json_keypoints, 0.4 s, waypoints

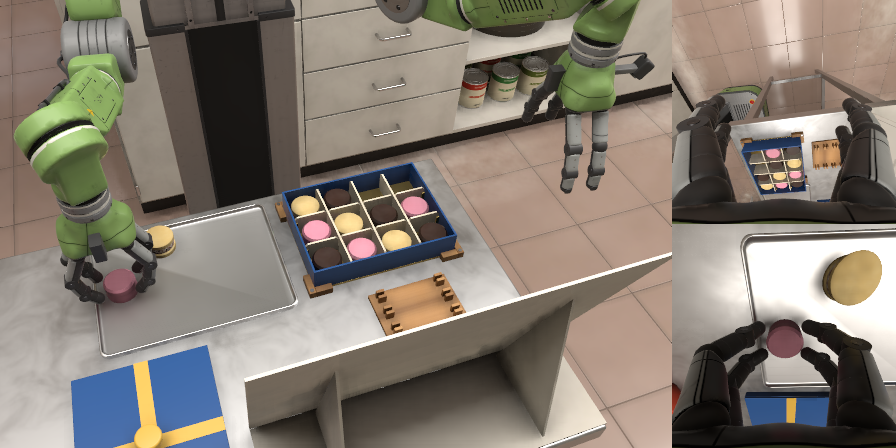R 419 -236 912, 0 0 -100, -5 100 0, 40, tips 18 -28 146, 18 28 147, -18 28 147, -18 -28 147. L 447 400 1035, 0 0 -100, 99 -13 0, 126, tips 19 73 147, 18 -74 146, -18 -74 146, -18 74 146. Base. Camera 1014 -100 1630, -64 19 -75, 28 96 1
{"right": {"points": [418.6, -235.8, 1032.1, 419.9, -265.6, 912.2, 417.1, -206.2, 912.1], "thumb": [18.3, -27.8, 146.4], "index": [18.4, 27.7, 147.0], "middle": [-18.4, 28.2, 147.1], "ring": [-18.4, -28.2, 147.0]}, "left": {"points": [447.5, 399.8, 1154.8, 519.8, 391.0, 1034.7, 374.9, 409.4, 1035.0], "thumb": [18.7, 73.5, 146.7], "index": [18.4, -73.9, 146.4], "middle": [-18.4, -74.3, 146.3], "ring": [-18.4, 74.2, 146.3]}, "base": [0.0, 0.0, 0.000]}

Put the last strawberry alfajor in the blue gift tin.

{"right": {"points": [418.5, -235.3, 1031.8, 419.6, -257.8, 911.8, 417.5, -213.2, 911.8], "thumb": [18.3, -19.8, 146.4], "index": [18.4, 21.2, 145.9], "middle": [-18.4, 21.7, 146.0], "ring": [-18.4, -21.7, 145.9]}, "left": {"points": [447.6, 400.0, 1154.6, 519.9, 391.1, 1034.5, 375.0, 409.5, 1034.8], "index": [18.4, -73.6, 146.4], "middle": [-18.4, -74.5, 146.2], "ring": [-18.4, 74.3, 146.1]}, "base": [-0.1, 0.0, 0.000]}
